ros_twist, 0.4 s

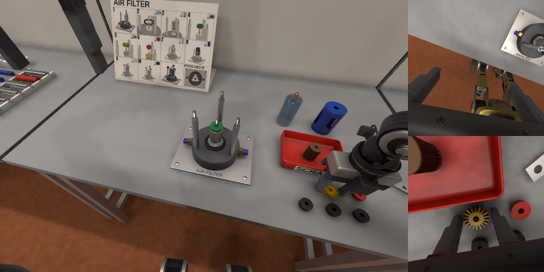R 319 -295 14, 0 0 -100, -14 -99 0, 46. L 331 229 314, 0 0 -100, 0 -100 0, 110. Base. Head 5 50. Camera 117 7 429, 64 6 -77, 9 -100 0

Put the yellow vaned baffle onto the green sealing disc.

right_twist: {linear: {x: 0.000, y: 0.000, z: 0.000}, angular: {x: 0.00, y: 0.00, z: 0.00}}
right_gripper: {position: 0.031}
left_twist: {linear: {x: 0.000, y: 0.000, z: 0.000}, angular: {x: 0.00, y: 0.00, z: 0.00}}
left_gripper: {position: 0.110}
cmd_vel: {linear: {x: 0.000, y: 0.000}, angular: {z: 0.000}}
head: {pan: 0.00, tilt: 0.00}
